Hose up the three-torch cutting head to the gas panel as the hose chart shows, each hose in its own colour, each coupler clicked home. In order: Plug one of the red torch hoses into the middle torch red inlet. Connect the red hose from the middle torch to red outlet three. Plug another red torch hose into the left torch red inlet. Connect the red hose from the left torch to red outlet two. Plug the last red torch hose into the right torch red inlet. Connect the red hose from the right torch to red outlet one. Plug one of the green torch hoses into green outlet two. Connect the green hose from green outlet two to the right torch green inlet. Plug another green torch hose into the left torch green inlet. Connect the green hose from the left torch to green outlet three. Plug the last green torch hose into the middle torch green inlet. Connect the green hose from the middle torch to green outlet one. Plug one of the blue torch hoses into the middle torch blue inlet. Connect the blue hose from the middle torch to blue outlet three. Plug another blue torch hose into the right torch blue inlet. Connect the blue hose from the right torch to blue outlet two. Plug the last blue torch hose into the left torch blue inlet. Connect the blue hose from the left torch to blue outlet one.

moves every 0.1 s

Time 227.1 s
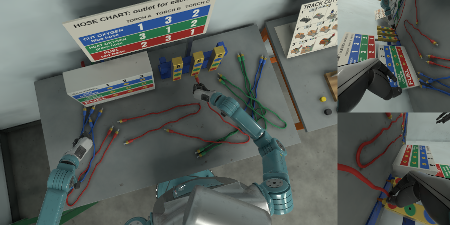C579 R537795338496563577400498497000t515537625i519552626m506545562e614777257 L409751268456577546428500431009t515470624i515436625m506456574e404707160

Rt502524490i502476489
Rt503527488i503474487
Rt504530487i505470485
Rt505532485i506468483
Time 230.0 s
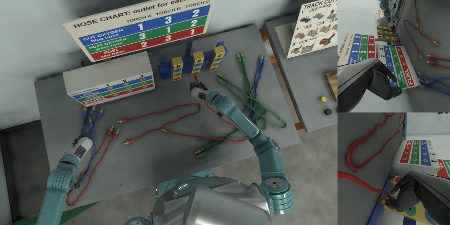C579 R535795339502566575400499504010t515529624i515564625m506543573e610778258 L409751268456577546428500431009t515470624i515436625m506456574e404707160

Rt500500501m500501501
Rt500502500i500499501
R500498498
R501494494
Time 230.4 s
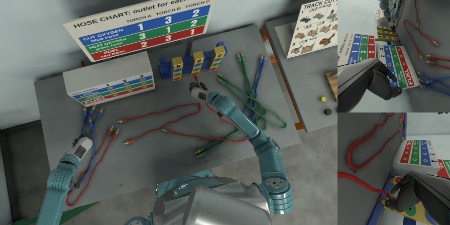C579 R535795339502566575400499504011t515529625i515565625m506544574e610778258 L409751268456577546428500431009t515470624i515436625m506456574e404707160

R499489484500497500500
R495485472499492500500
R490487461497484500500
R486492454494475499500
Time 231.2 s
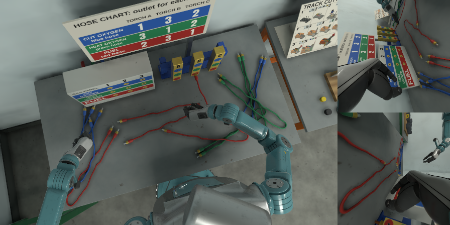C579 R523789307465574558414499449010t515529624i515565625m506544574e619773261 L409751268456577546428500431009t515470624i515436625m506456574e404707160

R474505450493466497500
R473507452493466496500
R476512459494466495500
R482519471495467495500
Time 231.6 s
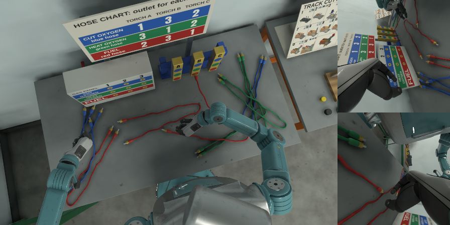C579 R512792286448580529448497415010t515529624i515565625m506544574e609771268 L409751268456577546428500431009t515470624i515436625m506456574e404707160

R490520484497473496500
R496516494498481497500
R499510499499490498500
R500505501499496499500
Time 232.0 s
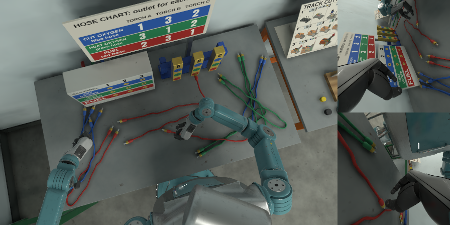C579 R509799281446583510475496403010t515529624i515565625m506544574e601770271 L409751268456577546428500431009t515470624i515436625m506456574e404707160

hold
hold
hold
R496508500
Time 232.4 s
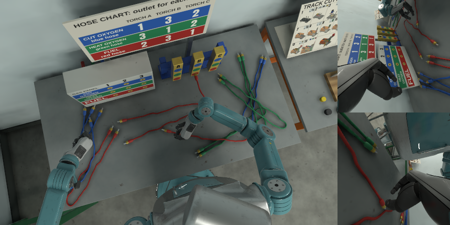C579 R509800281446584509475495403010t515529624i515565625m506544574e600770271 L409751268456577546428500431009t515470624i515436625m506456574e404707160

R493517499
R492523499
R494524499
R498520499
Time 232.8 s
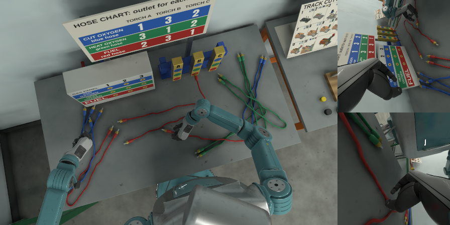C579 R506808281446584509475495403010t515529624i515565625m506544574e597772269 L409751268456577546428500431009t515470624i515436625m506456574e404707160

R499513499
R500506500
R500503500
hold
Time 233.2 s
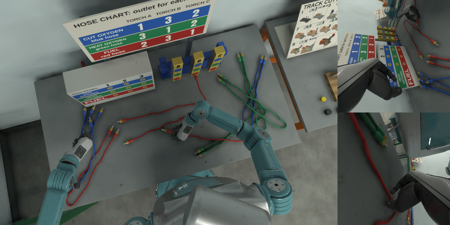C579 R506811281446583510475495403009t514530624i515565625m506544574e597773268 L409751268456577546428500431009t515470624i515436625m506456574e404707160

Rt501501501i500497500
Rt501503501i500495500
hold
Rt502505500i501495500
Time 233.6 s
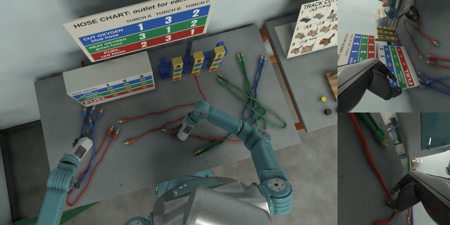C579 R506811281446583510475496403006t513531625i515561625m506544574e597773268 L409751268456577546428500431009t515470624i515436625m506456574e404707160

Rt502506500i500495500
Ri501495500
Rt502506500i501494500
Rt502506500i501493500
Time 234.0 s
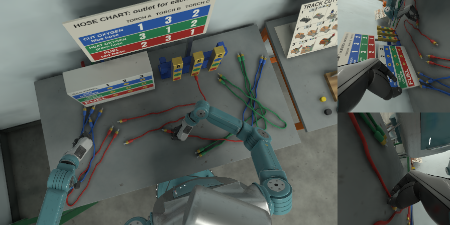C579 R506811280446583510475495403000t513536625i516557626m506544574e597773268 L409751268456577546428500431009t515470624i515436625m506456574e404707160

Rt502506500i501493499
Rt501507499i501492498
Rt502509497i501491497
Rt504520492i504479492m500500498
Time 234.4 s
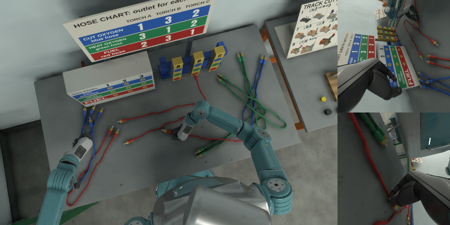C579 R506811280446583510475495403000t513538625i516556627m506544574e597773268 L409751268456577546428500431009t515470624i515436625m506456574e404707160

R500501500t505531486i506469485m500500497
R500497500t505535483i507465482
R500490500500503499500m500500497
R499482500500507499500t505532485i506468484m500500497
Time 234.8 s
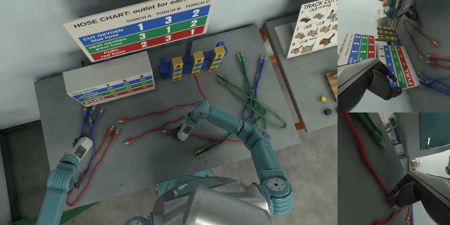C579 R506810280446584510475495403000t513538625i516555626m506544571e597773269 L409751268456577546428500431009t515470624i515436625m506456574e404707160

R494477503501512499500t504524490i504476489m500500497
R488476509501515499500t503518494i503482493m500500497
R482479514500517499500m500500497
R479484516500518499500m500500497
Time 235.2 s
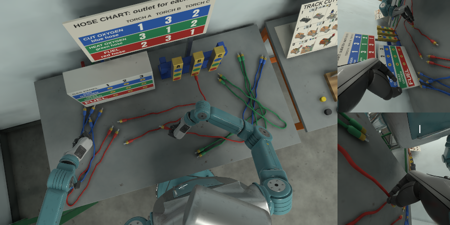C579 R503801283450584520458497409000t514538625i517555627m506544568e597772270 L409751268456577546428500431009t515470624i515436625m506456574e404707160

R477488518500518499500m500500497
R476489519500518499500t503520493i503480492m500500497
R475490519500519500500t504523491i504477490
R475492519500519500500t504526489i504474488m500501498
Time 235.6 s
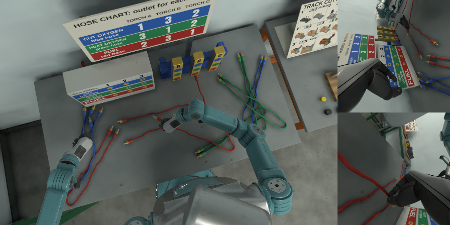C579 R492795293460585533433497426000t514538625i517555627m506544564e589770272 L409751268456577546428500431009t515470624i515436625m506456574e404707160

R476493520500518499500t504529487i504471486
R475492522500518499500t505532485i506468484
R476494523500518499500t505534483i506466482
R478495525500518499500
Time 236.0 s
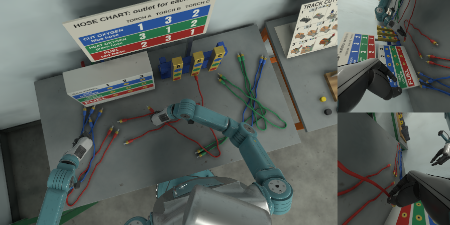C579 R483793301470586541417498444000t514538625i517555626m506545563e579768273 L409751268456577546428500431009t515470624i515436625m506456574e404707160

R481497525500518499500
R484500525501518499500
R488503522501515499500
R492503519500510499500
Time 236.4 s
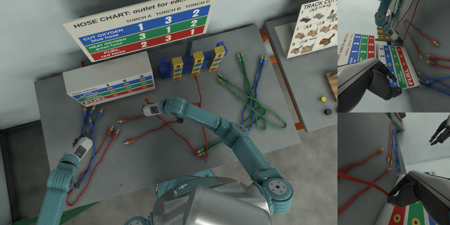C579 R475793312484587547405500469000t513538625i517555626m506545563e569764273 L409751268456577546428500431009t515470624i515436625m506456574e404707160

R495503514500506500500t505532485i506468484e493492504
R498503509t505529487i505471486e499493506
R500502505t504521492i504479491m500500499e502495505
Rt503518494i503482493
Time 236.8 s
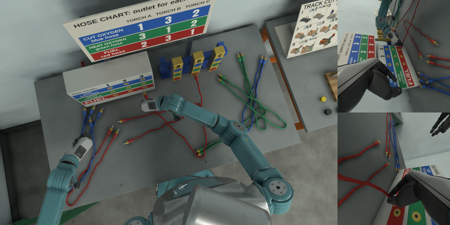C579 R474794317487587548403500474000t513538625i516555626m506545562e568762275 L409751268456577546428500431009t515470624i515436625m506456574e404707160

hold
hold
Rm500500501
Ri503481493
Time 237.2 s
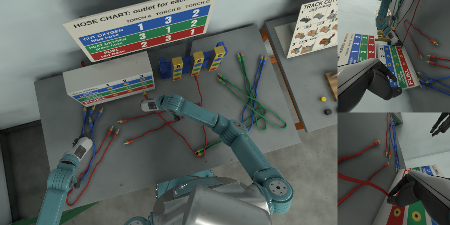C579 R474794317487587548404500474000t513538625i516555627m506545562e568761275 L409751268456577546428500431009t515470624i515436625m506456574e404707160

R502499501
R507496504
R508495506
R506497506
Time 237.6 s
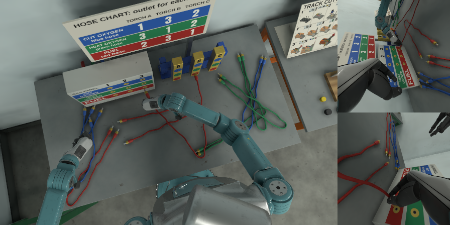C579 R476793318487587548404500474000t513538625i516555626m506545563e570761276 L409751268456577546428500431009t515470624i515436625m506456574e404707160

R503499505
R500499506
R498499506
R498500505
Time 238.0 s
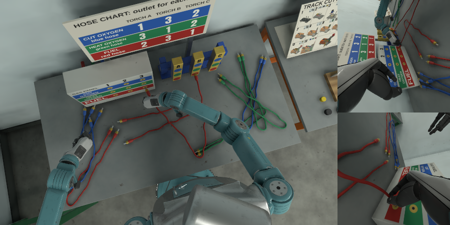C579 R477792321487587548404500474000t513538625i516555626m506545563e569760276 L409751268456577546428500431009t515470624i515436625m506456574e404707160

R499500504
hold
hold
R500500501t504522492i504478491
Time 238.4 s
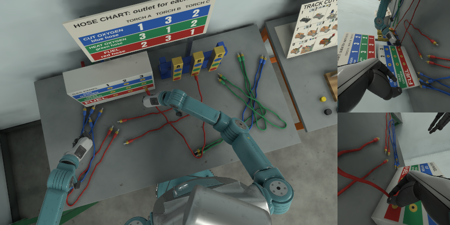C579 R477792321487587548404500474000t513538625i516555626m506545563e569760276 L409751268456577546428500431009t515470624i515436625m506456574e404707160

Rt504525490i504475489
Rt505528488i505472487
Rt505531486i506470485
hold
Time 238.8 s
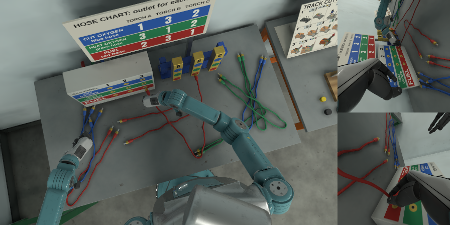C579 R477792322487587548404500474000t513538625i517554626m506545563e569760276 L409751268456577546428500431009t515470624i515436625m506456574e404707160

Rt505530487i505471486
Rt505531486i505470485
Rt506534484i507467483
Rt506535483i507466482
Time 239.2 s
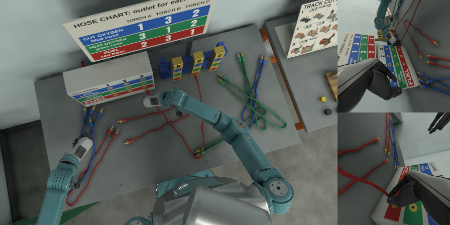C579 R477792322487587548404500474000t513538625i517554626m506545563e569760276 L409751268456577546428500431009t515470624i515436625m506456574e404707160

hold
hold
hold
hold
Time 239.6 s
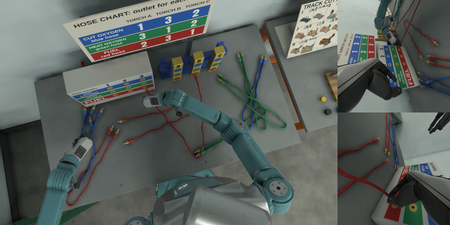C579 R477792322487587548404500474000t513538625i516554626m506545563e569760276 L409751268456577546428500431009t515470624i515436625m506456574e404707160

hold
R496503500503506501500
R493505499507512502500
R490506497509515502500
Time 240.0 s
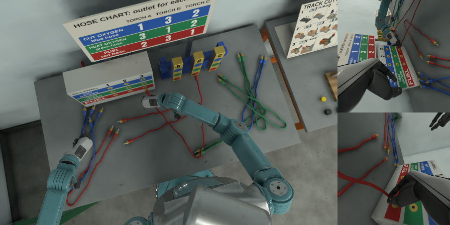C579 R476793321489585551402500479000t513538625i516554626m506545563e568762275 L409751268456577546428500431009t515470624i515436625m506456574e404707160

R490506498509515502500e492509489
R492504503506510502500e494501497
R494501508e496493504
R496500512e496489507
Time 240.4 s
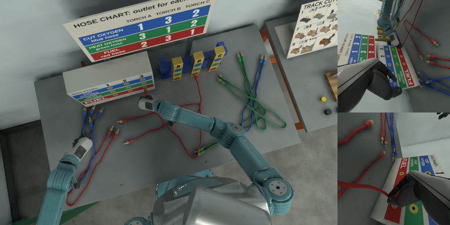C579 R473794321496580560400498495000t513538625i516554626m506545563e566763273 L409751268456577546428500431009t515470624i515436625m506456574e404707160

R497500514e496489507
R498500513e498490506
Re500492505
R503500501t506534484
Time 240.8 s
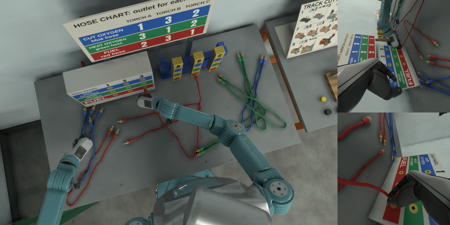C579 R472794324496580560400498495000t513538625i516554626m506545563e565759275 L410751268456577546428500431009t515470624i515436625m506456574e404707160

R504499495t506535483
R503500496
hold
R501500498t505529488i505472487
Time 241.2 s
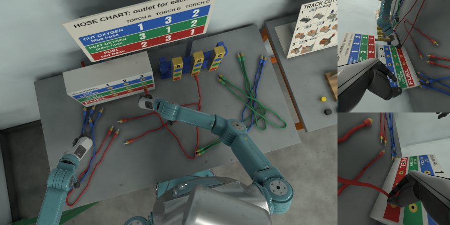C579 R473794322496579561400498496000t513538625i516554626m506545563e567761275 L409751268456577546428500431009t515470624i515436625m506456574e404707160

Rt504521492i504480492m500500499
Rt504522492i504479491
Rt504523491i504477490
R500500500t504516494i503484494m500499503
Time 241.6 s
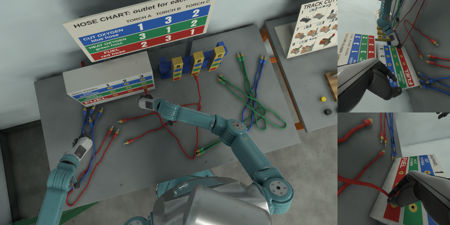C579 R473794322496579561400498496000t513538625i517555627m506545562e567761275 L409751268456577546428500431009t515470624i515436625m506456574e404707160

Rt503502498i501498498m500499507
R499500500t502492499i498508499m500498509
Rt502491499i498510498m500500506
Rt502490500i498510499
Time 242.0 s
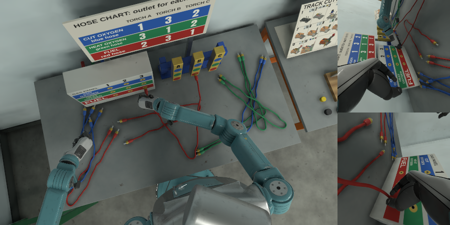C579 R473794323496579561400498496004t515533624i516560625m506543570e567760275 L409751268456577546428500431009t515470624i515436625m506456574e404707160

Rt501495500i499505500m500500502
Rt500499500m500499503
Rm500500503
Ri500499500
R500497497 L502502502500498500500
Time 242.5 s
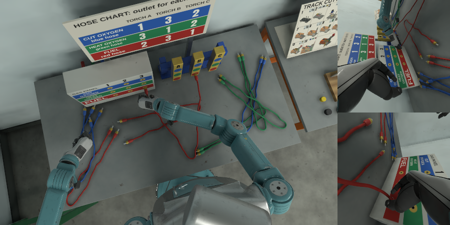C579 R473794323496579561400498496011t515529624i515565625m507543574e567760275 L409751268456577546428500431009t515470624i515436625m506456574e404707160

R500491494 L506506505500495500500
R507483490 L513514510499490499500
R520475487 L522521517499484498500
R536473489500502500500 L531527524499480498500
